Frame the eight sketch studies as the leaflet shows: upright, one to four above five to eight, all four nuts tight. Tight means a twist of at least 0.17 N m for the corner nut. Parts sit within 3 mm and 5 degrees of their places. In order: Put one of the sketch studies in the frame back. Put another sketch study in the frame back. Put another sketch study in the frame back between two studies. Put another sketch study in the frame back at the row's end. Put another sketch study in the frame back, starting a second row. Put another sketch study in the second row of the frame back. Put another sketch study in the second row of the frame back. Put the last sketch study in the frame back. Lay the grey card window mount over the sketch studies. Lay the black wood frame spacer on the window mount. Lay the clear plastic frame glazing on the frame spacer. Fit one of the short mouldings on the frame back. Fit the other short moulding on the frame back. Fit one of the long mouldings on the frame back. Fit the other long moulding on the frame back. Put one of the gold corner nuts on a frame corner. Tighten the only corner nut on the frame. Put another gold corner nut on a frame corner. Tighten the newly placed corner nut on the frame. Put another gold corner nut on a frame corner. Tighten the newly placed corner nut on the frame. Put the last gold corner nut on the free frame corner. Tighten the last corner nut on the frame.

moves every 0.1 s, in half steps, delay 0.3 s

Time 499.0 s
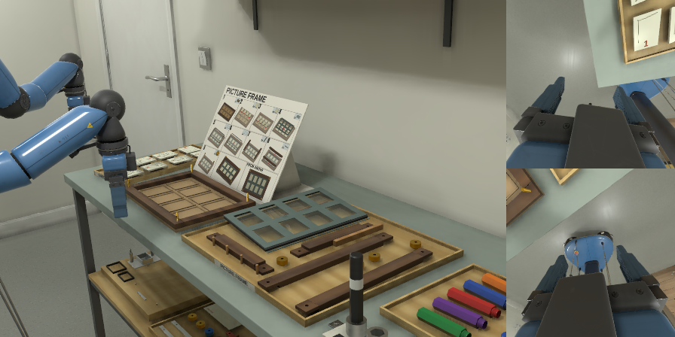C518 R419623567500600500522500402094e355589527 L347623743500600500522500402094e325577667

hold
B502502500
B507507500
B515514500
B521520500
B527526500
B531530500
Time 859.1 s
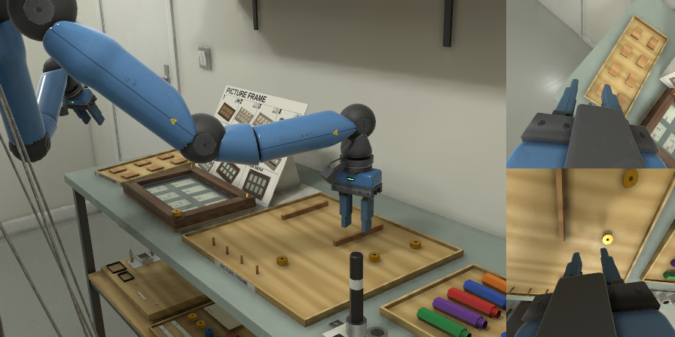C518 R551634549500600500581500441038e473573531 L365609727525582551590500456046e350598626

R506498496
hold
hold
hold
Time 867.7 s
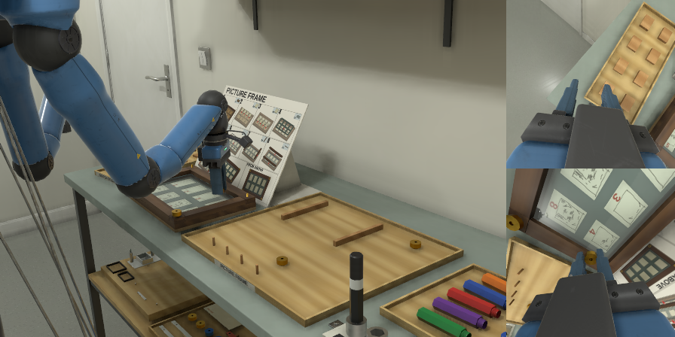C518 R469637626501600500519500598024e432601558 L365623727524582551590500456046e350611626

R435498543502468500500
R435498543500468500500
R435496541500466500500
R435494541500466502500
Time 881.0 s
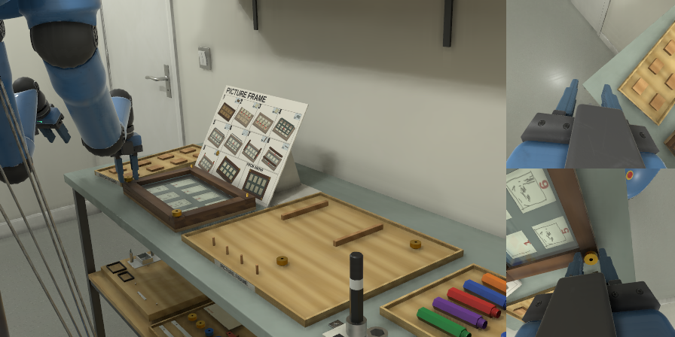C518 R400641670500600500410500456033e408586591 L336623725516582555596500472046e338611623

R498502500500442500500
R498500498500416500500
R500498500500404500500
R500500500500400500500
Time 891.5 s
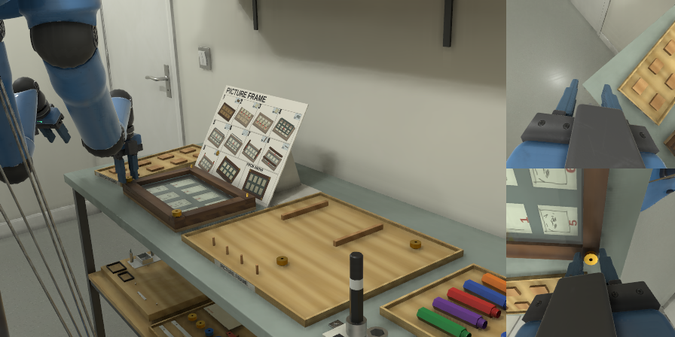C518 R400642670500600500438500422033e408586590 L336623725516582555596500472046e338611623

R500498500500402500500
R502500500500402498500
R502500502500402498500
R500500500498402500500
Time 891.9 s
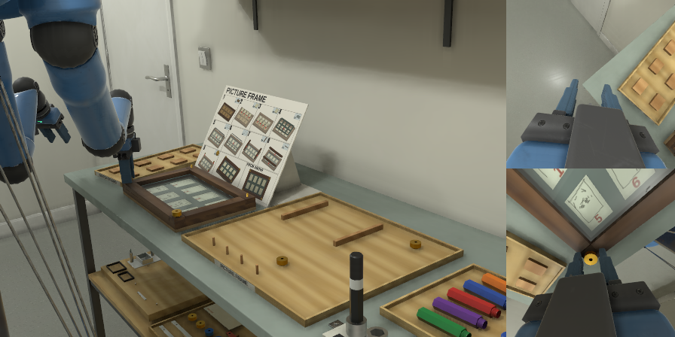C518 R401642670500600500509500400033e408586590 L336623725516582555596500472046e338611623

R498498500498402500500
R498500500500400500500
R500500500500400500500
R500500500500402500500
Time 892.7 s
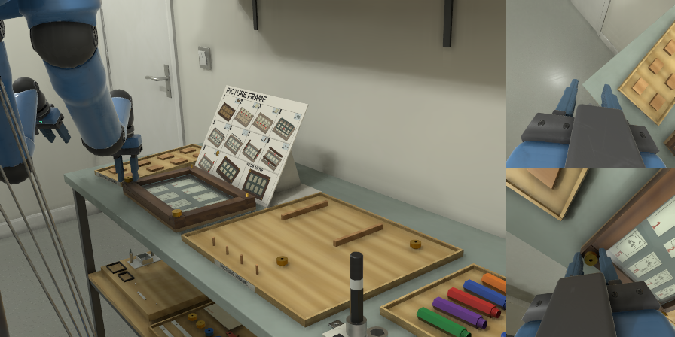C518 R401642670501600501600499505033e408586591 L336623725516582555596500472046e338611623

R500498498500402498500
R500500500500402498500
R500500500498400500500
R500500500498400500500
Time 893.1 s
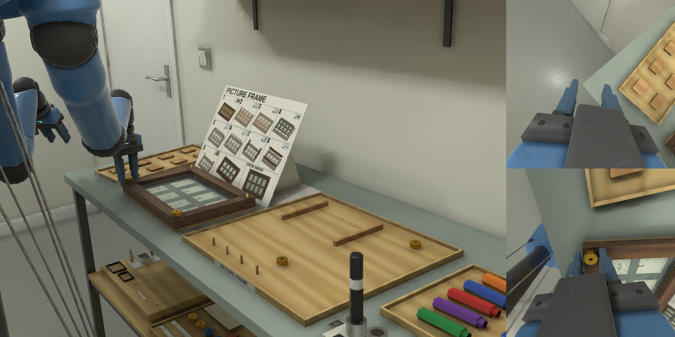C518 R400642670500600501569499572033e408586590 L336623725516582555596500472046e338611623

R500500500500402500500
R500500500500402500500
R500500500500402500500
R500500498500402500500
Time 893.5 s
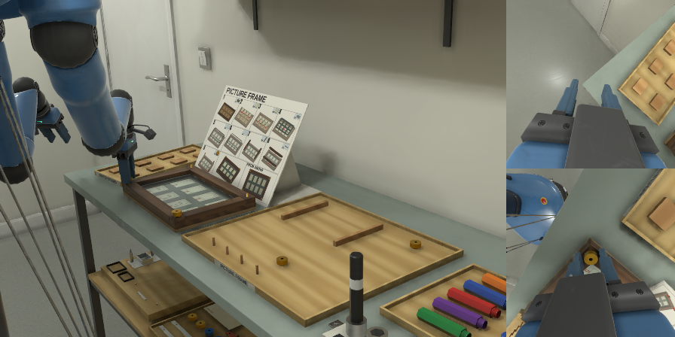C518 R400642670500600500500500600033e408586591 L336623725516582555596500472046e338611623

R500500498500414500500
R498500500500438500500
R498498500500464500500
R500498500500486500500
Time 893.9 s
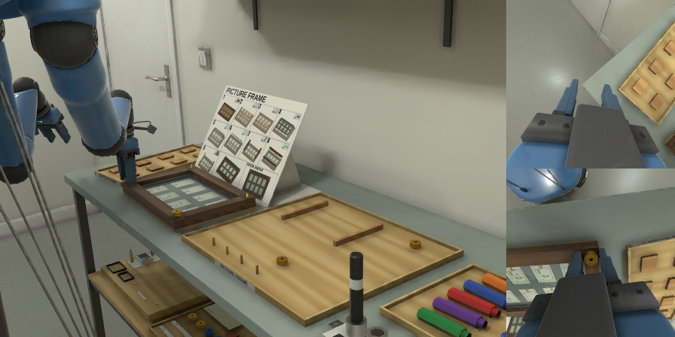C518 R400642670500600500432500573033e408586590 L336623725516582555596500472046e338611623

hold
hold
R500500500500500500468
hold
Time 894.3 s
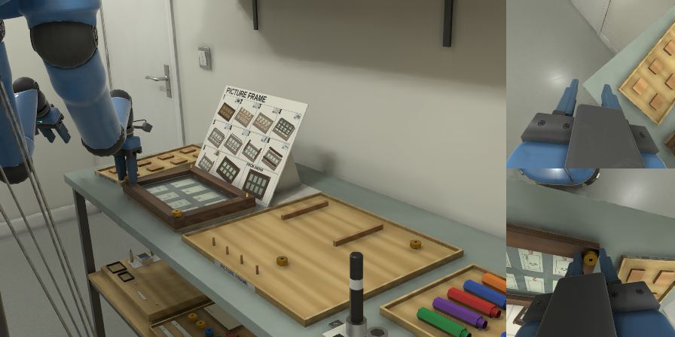C518 R400642670500600500417500555033e408586591 L336623725516582555596500472046e338611623

hold
hold
hold
hold
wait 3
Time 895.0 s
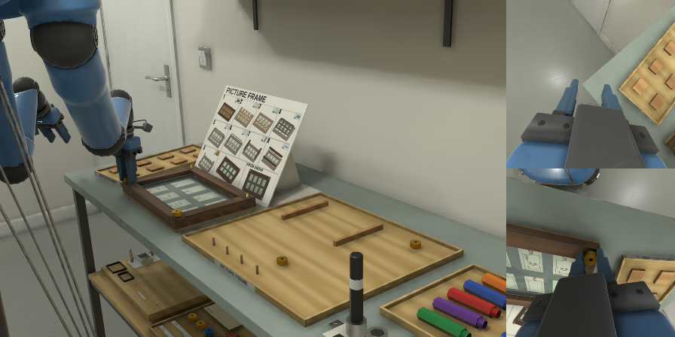C518 R400642670500600500417500555024e408586591 L336623725516582555596500472046e338611623

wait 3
R498500500500522500500
R500500500502546500500
R500500500502568500500
R500500500500586500500
R500500500500594500500
R500500500500598500500
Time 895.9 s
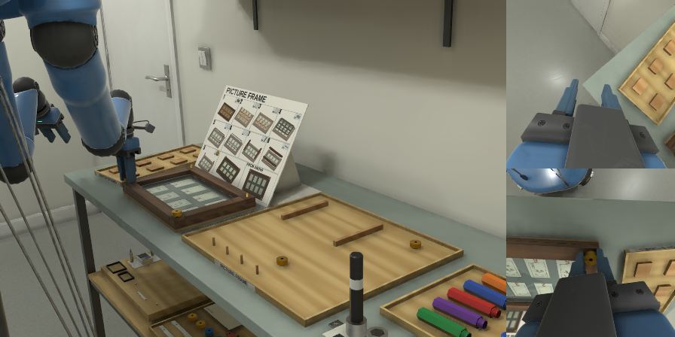C518 R400642670500600500432500573024e408586590 L336623725516582555596500472046e338611623

R500500500502598500500
R500500500502596500500
R500500500502596500500
R500500500502598500500
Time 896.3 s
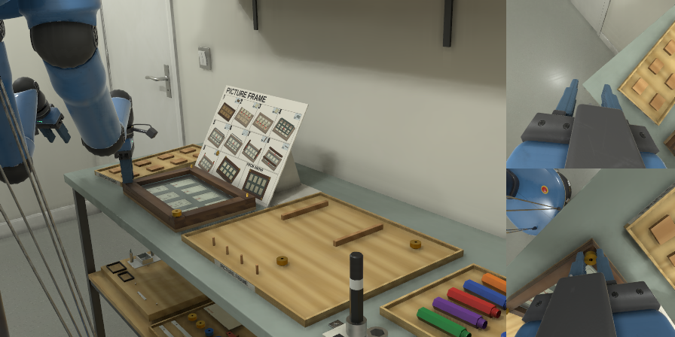C518 R400642670500600500498500600024e408586591 L336623725516582555596500472046e338611623

R500500500502598500500
R500500500502596500500
R500500500502596500500
R500500500500596500500
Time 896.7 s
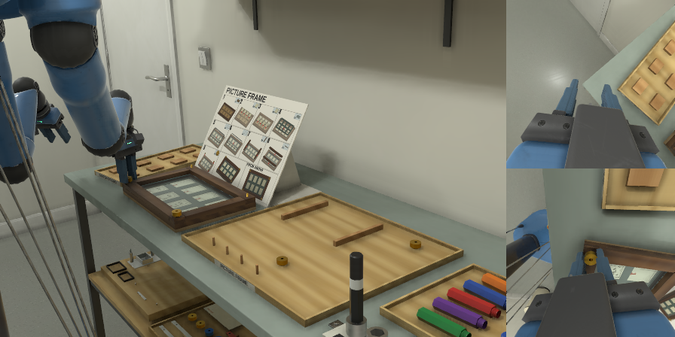C518 R400642670501600500567499574024e408586591 L336623725516582555596500472046e338611623

R500500500500596500500
R500500500502598500500
R500500500502598500500
R500500500500596500500
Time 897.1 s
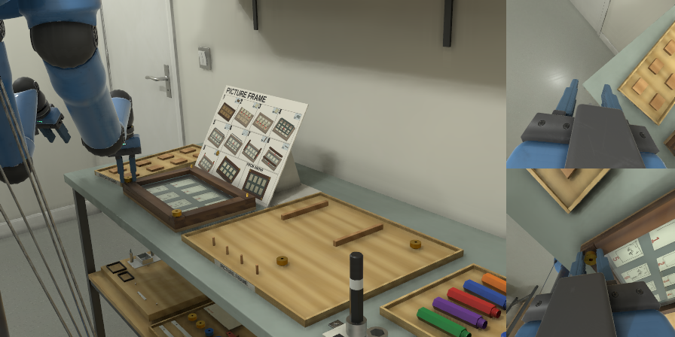C518 R400642670501600500600499510024e408586591 L336623725516582555596500472046e338611623

R500500500500596500500
R500500500502598500500
R500500500502598500500
R500498500500596500500
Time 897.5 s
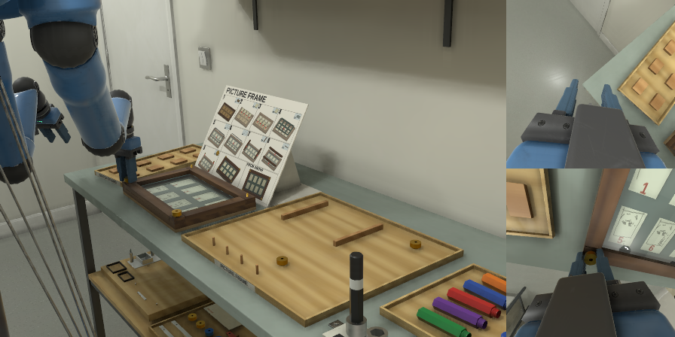C518 R401642670501600500579499439024e408586591 L336623725516582555596500472046e338611623

R500498500502596500500
R500498500502598500500
R500498500502598500500
R500500500502596500500
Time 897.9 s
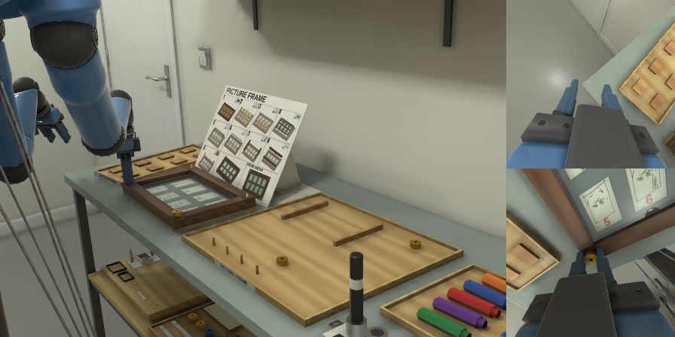C518 R400642670501600499517499401024e408586591 L336623725516582555596500472046e338611623

R500498500502596500500
R500498500502594500500
R500498500502576500500
R500498500502554500500
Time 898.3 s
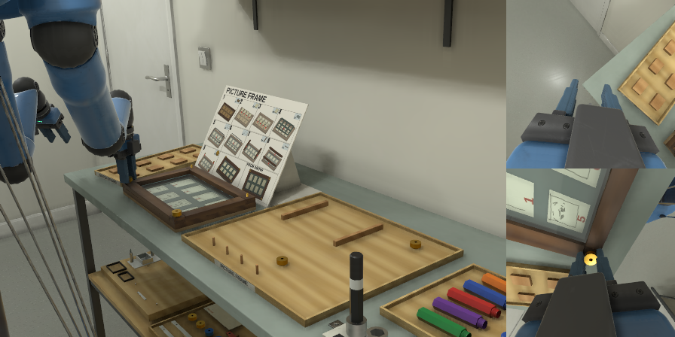C518 R400642670500600499445500416024e408586591 L336623725516582555596500472046e338611623

R500496500502530500500
hold
hold
hold
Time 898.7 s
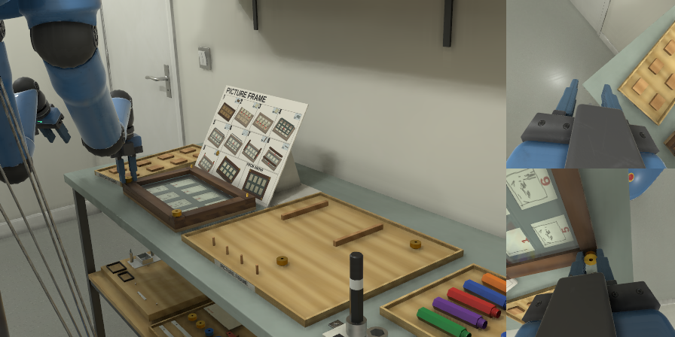C518 R400642670500600500411500454024e408586591 L336623725516582555596500472046e338611623

hold
hold
R500494500
hold
hold
R500494500500500500514
R500494500500500500509
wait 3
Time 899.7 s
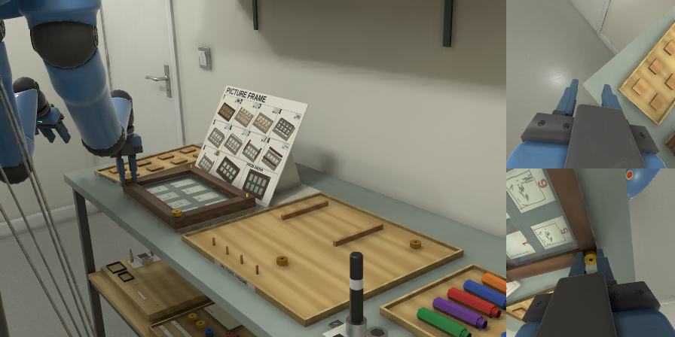C518 R400642670500600500410500456024e408586590 L336623725516582555596500472046e338611623

hold
R502502500500492500500
R502502498500476500500
R500500498500452500500
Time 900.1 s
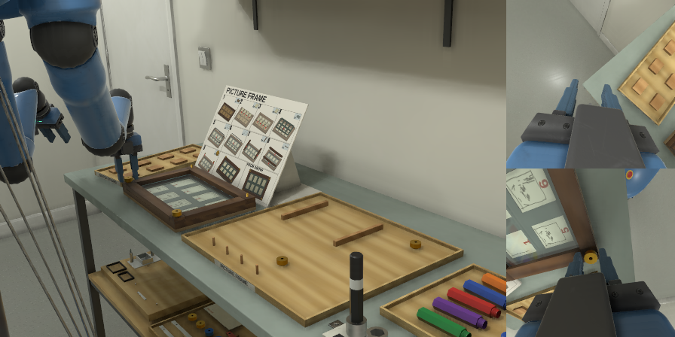C518 R400641670500600500410500456033e408586591 L336623725516582555596500472046e338611623

R500500498500424500500
R500500500500406500500
R500500500500402500500
R500500500500402500500
